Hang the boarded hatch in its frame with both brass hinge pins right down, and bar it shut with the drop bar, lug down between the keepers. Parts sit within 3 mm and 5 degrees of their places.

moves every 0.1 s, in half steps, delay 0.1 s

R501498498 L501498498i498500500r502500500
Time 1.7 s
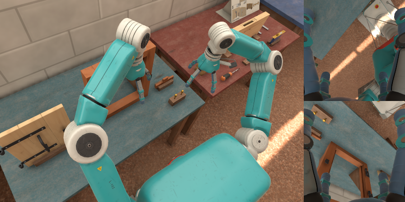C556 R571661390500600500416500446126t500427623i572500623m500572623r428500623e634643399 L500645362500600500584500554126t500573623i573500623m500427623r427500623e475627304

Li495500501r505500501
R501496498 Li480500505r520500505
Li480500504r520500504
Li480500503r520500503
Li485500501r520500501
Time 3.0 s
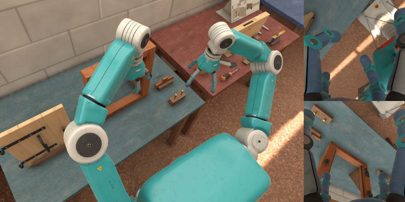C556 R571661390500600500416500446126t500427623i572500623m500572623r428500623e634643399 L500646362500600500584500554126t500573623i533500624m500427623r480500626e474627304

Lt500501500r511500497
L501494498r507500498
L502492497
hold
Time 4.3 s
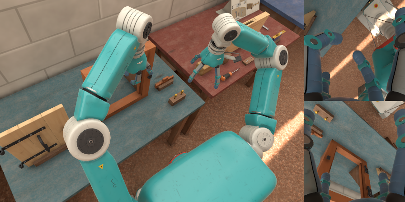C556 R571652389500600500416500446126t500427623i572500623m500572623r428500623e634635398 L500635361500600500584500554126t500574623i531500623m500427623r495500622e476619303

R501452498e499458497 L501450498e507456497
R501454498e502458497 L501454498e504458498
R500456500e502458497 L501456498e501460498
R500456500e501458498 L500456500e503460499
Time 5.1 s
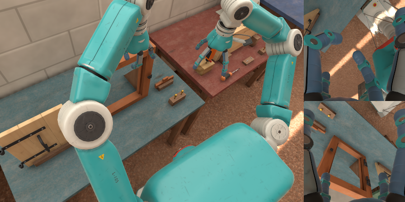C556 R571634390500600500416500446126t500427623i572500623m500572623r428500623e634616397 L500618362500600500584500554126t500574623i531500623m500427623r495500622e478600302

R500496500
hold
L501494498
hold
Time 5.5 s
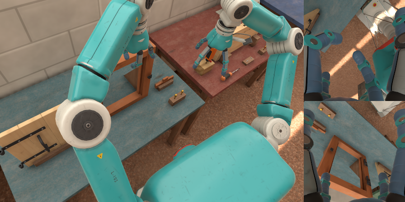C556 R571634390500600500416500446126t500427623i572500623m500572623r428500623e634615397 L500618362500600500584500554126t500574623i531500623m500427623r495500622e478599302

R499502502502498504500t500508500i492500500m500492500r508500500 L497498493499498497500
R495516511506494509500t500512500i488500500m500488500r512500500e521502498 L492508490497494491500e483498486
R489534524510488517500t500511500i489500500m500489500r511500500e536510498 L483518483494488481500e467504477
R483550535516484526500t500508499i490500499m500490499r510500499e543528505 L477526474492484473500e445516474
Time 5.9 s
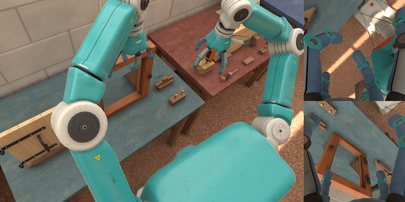C556 R570637392495600503418498443112t500437624i563500624m500563624r437500624e636615397 L499619360505600498582497557126t500574623i531500623m500427623r495500622e476599301

R478564546520480531500t500506500i490500500m500490500r510500500e551542511 L468538468488480465500e425530468
R475570551523476533500t500505500i489500500m500489500r511500500e554556513 L462548464485476458500
R476572552528474534500t500506500i488500500m500488500r512500500 L459552457483472454500
R480572550533476533500t500507500i489500500m500489500r511500500 L459554454483470454500
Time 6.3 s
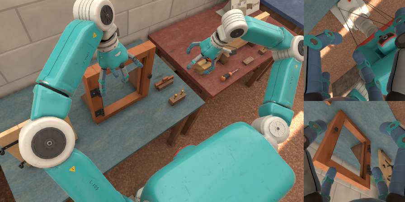C556 R564652403471594516430490430092t500445623i551500623m500551623r449500623e646624399 L492629353534594492568481571126t500574623i531500623m500427623r495500622e461605294

R485570546537478531500t500508500i489500500m500489500r511500500 L459554454482470456500
R488568545540478527500t500508500i488500500m500488500r512500500 L460554456479468456500
R493568546540478523500t500508500i488500500m500488500r512500500 L461552458476466457500
R497566544542480520500t500509500i487500500m500487500r513500500 L461552458478466458500
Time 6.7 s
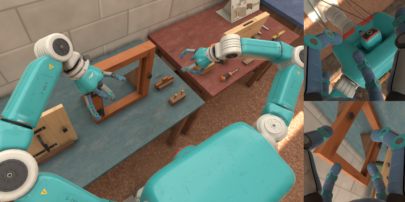C556 R560670415446576535447501415066t500456623i535500624m500536624r464500624e661637397 L482643343568573492537475590126t500574623i531500623m500427623r495500622e440621277

R502564540546484515500t500512500i487500500m500487500r513500500 L460552460477466460500
R506562538548486511500t500512500i492500500m500492500r508500500 L460554460474468460500
R508562537550486508500t500512500i494500500m500494500r506500500 L459554464474468460500
R511560534551486506500t500512500i496500500m500496500r504500500 L457554468476466461500
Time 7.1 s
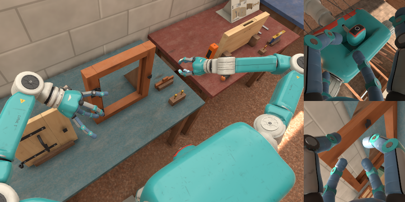C556 R560683423435558550455524414043t500468623i525500624m500525624r475500624e666644396 L475654335586550499510485598126t500574623i531500623m500427623r495500622e434630266

R516556530552488502500t500508498i486500495m500486495r514500495 L457554468473466462500
R519554525551490496500t500503500i498500500m500498500r502500500 L455556467472466464500
R520554524551492494500t500502500 L456556469472466464500
R520552521552494492500 L454556471472466464500
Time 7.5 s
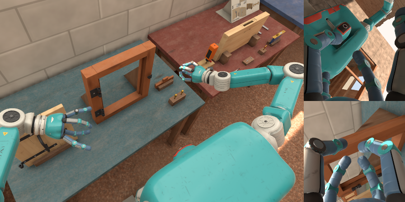C556 R563696430431537562463555425027t500477623i517500622m500517622r483500622e670655395 L465666329595525516482507598126t500574623i531500623m500427623r495500622e431639253

R524552519552494487500i503500500m500503500r497500500e502550497 L455556474470468462500
R525552517552494485500e503546495 L454556475470468462500
R524552511549494482500 L453556477469466464500
R527552507546494479500 L453556477471466465500
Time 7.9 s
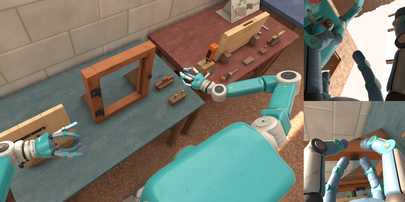C556 R568708434430519569473582450029t500479623i521500623m500521623r479500623e671666394 L455679324593504537464536586126t500574623i531500623m500427623r495500622e430646244

R527552504546494476500 L453556477471468465500
R527550504544494475500 L449558479469468464500
R526550501544494472500 L446558483469468464500e499520494
R526550498542494471500 L448560484470468462500
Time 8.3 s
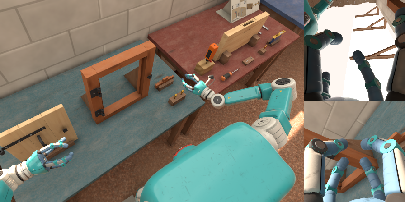C556 R574720435430509570493598480029t500479623i521500623m500521623r479500623e672675392 L443692320580491560459565564126t500574623i531500623m500427623r495500622e430651240

R526550498540492470500 L449558486470466462500
R527552497539490468500 L445562489469466464500
R527552492535490466500 L439562494471466465500
R526550491535490463500 L433564502472466464500
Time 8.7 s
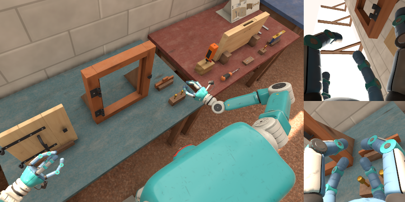C556 R580732435426505568517598511029t500479623i521500623m500521623r479500623e672681390 L431705318559488580468587537126t500574623i531500623m500427623r495500622e430657239

R527550489533488462500 L429566507472466464500
R525550488531488463500 L433564509473468465500
R524546490528490466500e497506501 L440556510476472469500
R521538490526490469500 L450544509478476475500
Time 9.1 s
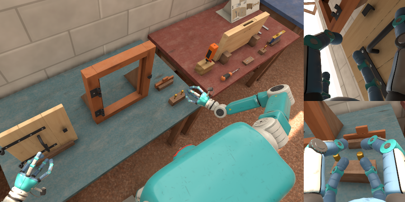C556 R585744432423510563541584536029t500479623i521500623m500521623r479500623e673684389 L415720320535493594488599511126t500574623i531500623m500427623r495500622e429665242

R516528494520492478500 L461532507484480481500
R512518494513496485500 L475520505491486489500
R506508495507498490500 L486510503495494494500
L494502501498498496500
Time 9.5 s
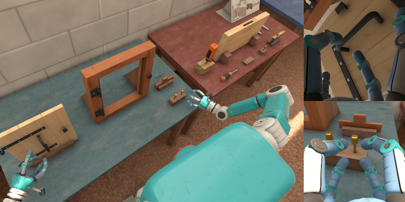C556 R588751431422514561551571549029t500479623i521500623m500521623r479500623e672685389 L407728322522500597500600500126t500574623i531500623m500427623r495500622e429669244

hold
R502496501
hold
hold
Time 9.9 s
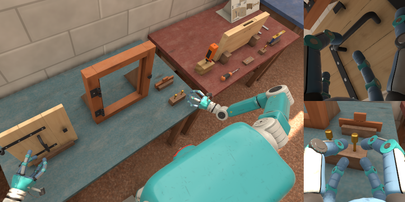C556 R588751431422515561551570549029t500479623i521500623m500521623r479500623e672685389 L407728322522500598501600500126t500574623i531500623m500427623r495500622e429670244

hold
hold
R501492498
hold
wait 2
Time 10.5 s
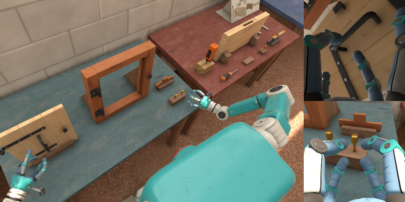C556 R588750431422515561551570549029t500479623i521500623m500521623r479500623e673685389 L407728322522500598501600500126t500574623i531500623m500427623r495500622e429670244

L504496515e498496513
L509496533
L511498544499498502500
L511498547
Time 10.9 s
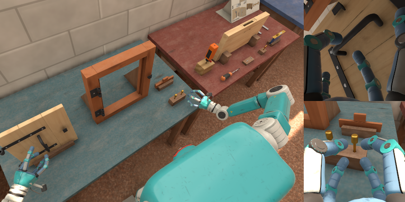C556 R588751431422515561551570549029t500479623i521500623m500521623r479500623e673685389 L408728327522500598501600500126t500574623i531500623m500427623r495500622e429670247

L513498548
L513496548
L510496538
L508498527
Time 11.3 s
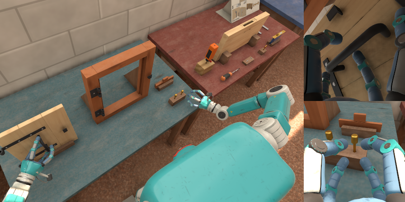C556 R588750431422515561551570549029t500479623i521500623m500521623r479500623e673685389 L410728337521501598500600499126t500574623i531500623m500427623r495500622e429671251

L504498512500498500500
hold
hold
L501496498
Lt500495500i496500500m500504500r503500501
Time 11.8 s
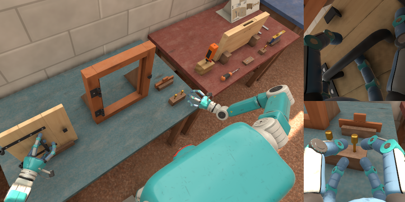C556 R588750431422515561551570549029t500479623i521500623m500521623r479500623e673685389 L411728340520501598500600499126t500574623i531500623m500427623r495500622e429672253

Lt500494500m500505500
Lt500494500i496500500m500505500
Lt500488500i496500501m500504500
Lt500486500i496500501m500504500
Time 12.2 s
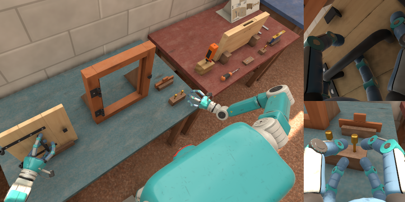C556 R588750431422515561551570549029t500479623i521500623m500521623r479500623e673685389 L411728340520501598500600499121t500567623i527500623m500433623r497500624e429671253

Lt500487500i495500500m500504500
Lt500495500i494500500m500504500
Lt500498500i494500500m500504500
Li494500500m500504500
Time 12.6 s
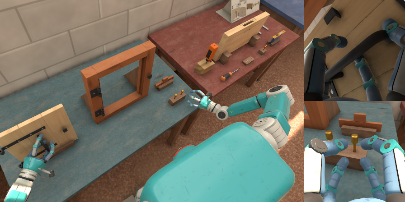C556 R588751431422515561551570549029t500479623i521500623m500521623r479500623e673685389 L411729340520501598500600499105t500557623i521500624m500439623r497500623e429672253

Li494500500m500504500
Li494500500m500504500
Li494500500m500499500
Li493500500
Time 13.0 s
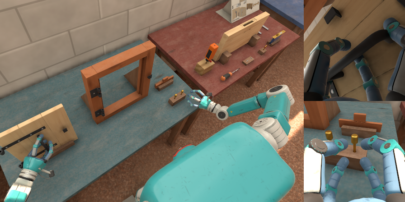C556 R588750431422515561551570549029t500479623i521500623m500521623r479500623e673685389 L411728340520501598500600499104t500558623i515500624m500441623r497500623e429672253

Li493500499
Li493500499
Li493500500
hold
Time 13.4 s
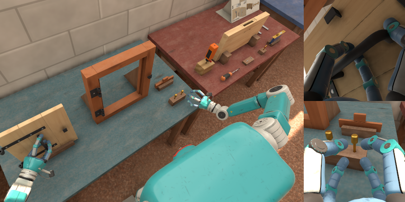C556 R588750431422515561551570549029t500479623i521500623m500521623r479500623e673685389 L411728340520501598500600499105t500558623i509500624m500440623r497500624e429672253

Lt500486500i490500493m500511501r511500494
Lt500471497i474500478m500533498r528500478
Lt500459492i464500462m500551490r538500460
Lt500458490i463500459m500554486r539500455
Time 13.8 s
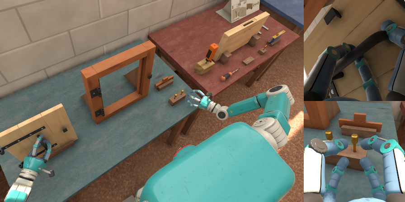C556 R588751431422515561551570549029t500479623i521500623m500521623r479500623e673685389 L411729340520501598500600499097t500554622i505500622m500443623r498500623e429672253

Li464500461r538500456
L499488497m500551488
L499470497
L503448499
L519430501503504499500
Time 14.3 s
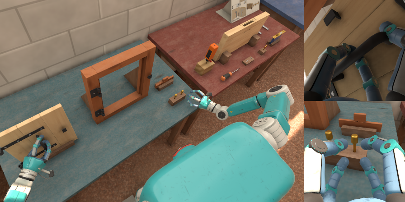C556 R588751431422515561552570549029t500479623i521500623m500521623r479500623e673685389 L411728340520502598500600498093t500552622i505500622m500447622r498500623e429670252

L541426504502508501500e500444476
L570450507501512503500e500460483
L593478513502516504500e499482497
L604498518501518503500
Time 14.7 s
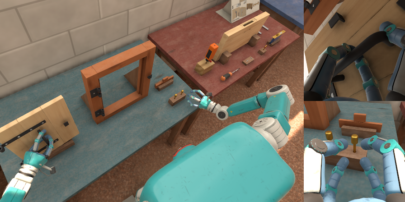C556 R588750431422515561551570549029t500479623i521500623m500521623r479500623e673685389 L419716341525501597500600499092t500552622i505500622m500447622r498500623e429661248

L603496527502516504500m500548490
L602496536503514502500
R501496498 L597496545502510501500
L590496552e499520540
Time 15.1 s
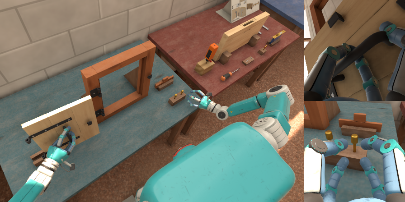C556 R588751431422515561551570549029t500479623i521500623m500521623r479500623e673685389 L442717347537501593499600499092t500552622i505500622m500447622r498500623e428662250

L586496559e500522546
L582494564
L582494564
L585494563
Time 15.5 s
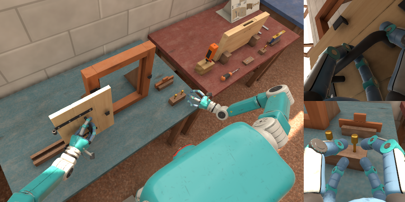C556 R588751431422515561551570549029t500479623i521500623m500521623r479500623e673685389 L460718360538502592499600499092t500552622i505500622m500447622r498500623e428667260

L587496565e514542561
L587496565e519542567
L586496566e526544569
L585498563e530542569
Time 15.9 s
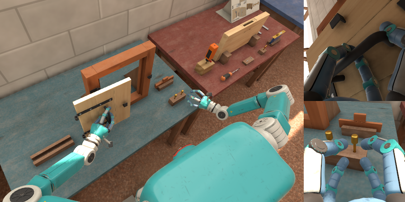C556 R588751431422515561552570549029t500479623i521500623m500521623r479500623e673685389 L479719375538502592499600499092t500552622i505500622m500447622r498500623e432677273

L583498562e535536573
L578496563e539528573
L568494564e542518573
L537492562
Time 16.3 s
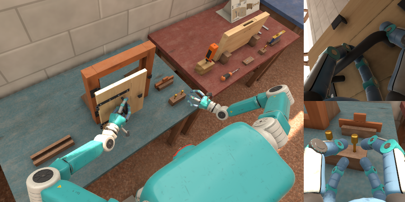C556 R588751431422515561552570549029t500479623i521500623m500521623r479500623e673685389 L497720390538502592499600499092t500552622i505500622m500447622r498500623e439685288

L505494557
L485494543
L481494528
L488492514
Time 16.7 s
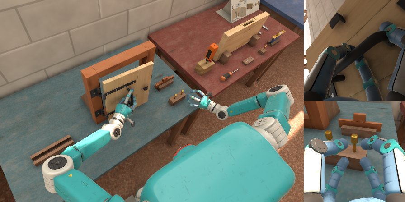C556 R588751431422515561552570549029t500479623i521500623m500521623r479500623e673685389 L500720403538502592499600499092t500552622i505500622m500447622r498500623e446687299

hold
hold
hold
L501492498503500502500
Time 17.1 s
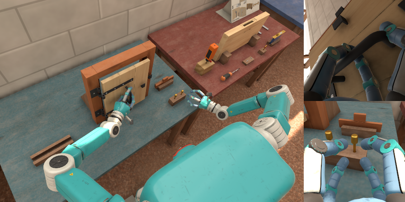C556 R588751431422515561551570549029t500479623i521500623m500521623r479500623e673685389 L499720404538502592499600499092t500552622i505500622m500448622r498500623e446687299

L499492497
L498492496503496502500
L495492497504492505500
L493490503
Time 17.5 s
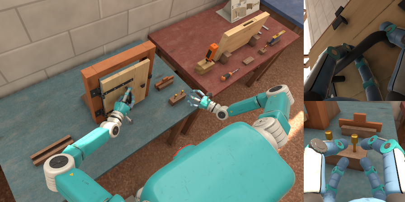C556 R588751431422515561551570549029t500479623i521500623m500521623r479500623e673685389 L499720404537501593498600499092t500552622i505500622m500448622r498500623e446688299

L493490507
L497490505
L500492500
hold
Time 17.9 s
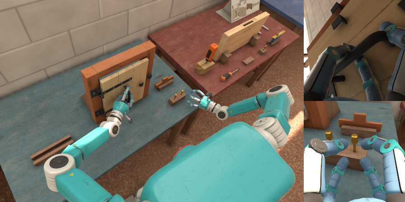C556 R588751431422515561551570549029t500479623i521500623m500521623r479500623e673685389 L497720405535501594497600500092t500552622i505500622m500448622r498500623e446688299

hold
hold
hold
hold
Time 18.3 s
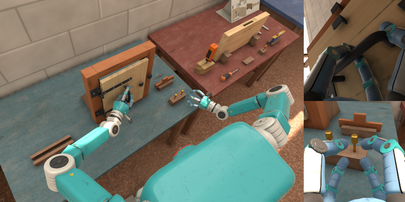C556 R588751431422515561551570549029t500479623i521500623m500521623r479500623e673685389 L497720405535501594497600500092t500552622i505500622m500448622r498500623e446688299

L502490497
hold
L501490498
hold
L500492500
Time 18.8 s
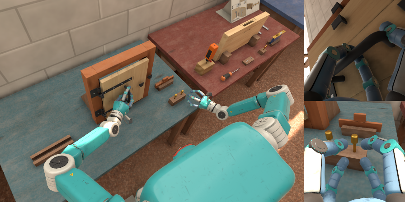C556 R588751431422515561551570549029t500479623i521500623m500521623r479500623e673685389 L497720405535501594497600500092t500552622i505500622m500448622r498500623e446688299

L498494503503502499500
L494494508501504498500
L492494512
L491492513
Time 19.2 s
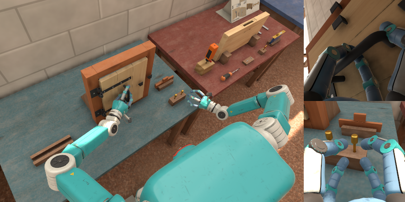C556 R588751431422515561551570549029t500479623i521500623m500521623r479500623e673685389 L496720407537501593498600500092t500552622i505500622m500448622r498500623e447688299

L492494512
L492496509
L495496504
hold
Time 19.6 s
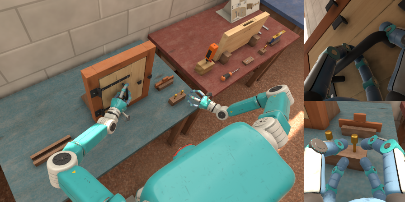C556 R588751431422515561551570549029t500479623i521500623m500521623r479500623e673685389 L494721410537501593498600500091t500552622i505500622m500447622r498500623e448687301

hold
hold
Lt500498501i490500492m500504503r514500489
Lt500504502i508500500m500495502r496500500
Lt500501503i508500500m500495502
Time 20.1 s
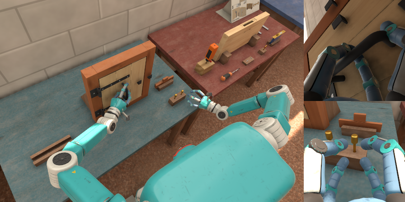C556 R588750431422515561551570549029t500479623i521500623m500521623r479500623e673685389 L494721410537501593498600500097t500555622i506500622m500445623r498500623e448687301

Lt500497504i508500500m500495501r497500500
Lt500496504i509500500m500495501
Lt500499503i510500501m500495501
Lt500505501i511500501m500494500r499500500
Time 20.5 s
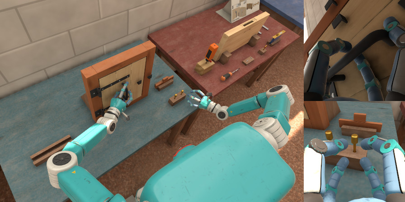C556 R588750431422515561551570549029t500479623i521500623m500521623r479500623e673685389 L494721410537501593497600500109t500559626i516500621m500437624r495500622e448687301

Lt500513497i512500502m500493499r498500500
Lt500521492i513500501m500492498
L501500498498500499500t500521490i511500501m500493498r497500500
Lt500510495i507500500m500496499
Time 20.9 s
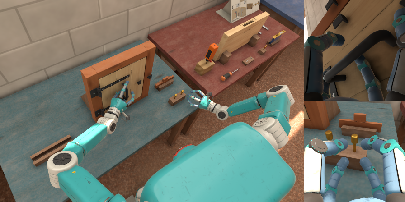C556 R588750431422515561551570549029t500479623i521500623m500521623r479500623e673685389 L494720410537500593498600501126t500577621i530500623m500429623r495500622e448687301

Lt500499500r497500501
L498498496t500495503r497500502
L491496482r497500503
L484494460
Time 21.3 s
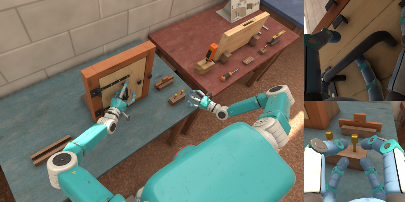C556 R588751431422515561551570549029t500479623i521500623m500521623r479500623e673685389 L493721408536501593498600500126t500579620i534500623m500426623r493500623e447687300

L477492435t500498502r501500500e460484448
L469490418t500497502m500499500r503500499
L465492410t500496502r503500498
L464494407500502500500
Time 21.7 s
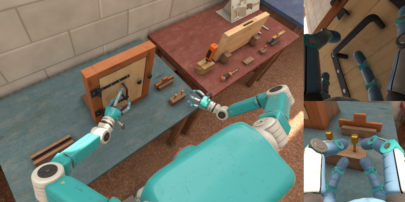C556 R588750431422515561551570549029t500479623i521500623m500521623r479500623e673685389 L488720394536501593498600500126t500577622i535500623m500425622r493500623e440685291

L461496408500504500500
L460498407500504500500t500499500e469464428
L459498408497506501500
R499498502 L456498412497508501500
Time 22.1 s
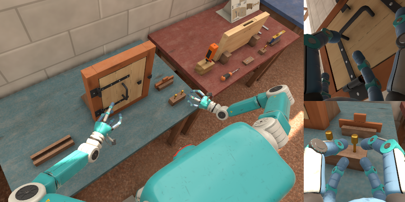C556 R588750431422515561551570549029t500479623i521500623m500521623r479500623e673685389 L479720374538502592498600499126t500574623i535500623m500425623r495500622e432679273

R486500510 L455500411497508501500
R472502520502500501500 L455500411497508501500
R466504525 L455498411497508501500
R467506526 L455498411497508501500e498458443
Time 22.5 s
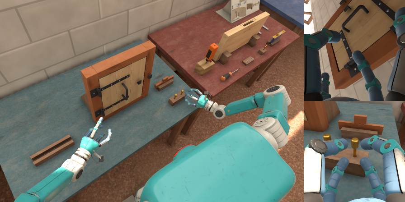C556 R584751434422514561551570550029t500479623i521500623m500521623r479500623e670687390 L469720354544505590497600496126t500574623i535500623m500425623r495500622e429670258

R471504524 L455498411497506501500e501456450
R475502519 L455498411499506502500
R485500511 L456498409500508500500
L456498409498508499500
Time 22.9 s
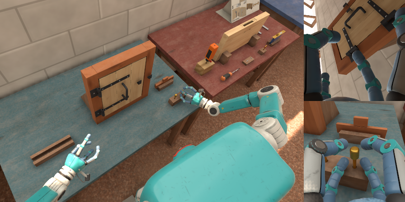C556 R578753439422514561551570550029t500479623i521500623m500521623r479500623e665690392 L459721334548506588496600495126t500574623i535500623m500425623r495500622e429661246

L459500416497508501500
L463500426497506501500
L471498446497504501500
L482498466
